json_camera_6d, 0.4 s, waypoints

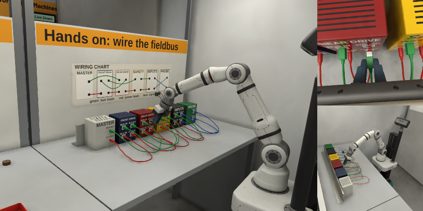R -15 97 1469, -39 77 50, 68 -12 72, 14. Base. Camera 510, 6 -98 -21
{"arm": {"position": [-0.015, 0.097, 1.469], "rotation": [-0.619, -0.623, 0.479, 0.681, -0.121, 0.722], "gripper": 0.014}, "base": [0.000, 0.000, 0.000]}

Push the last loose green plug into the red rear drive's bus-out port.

{"arm": {"position": [-0.028, 0.094, 1.480], "rotation": [-0.619, -0.623, 0.479, 0.681, -0.122, 0.722], "gripper": 0.000}, "base": [0.000, 0.000, 0.000]}
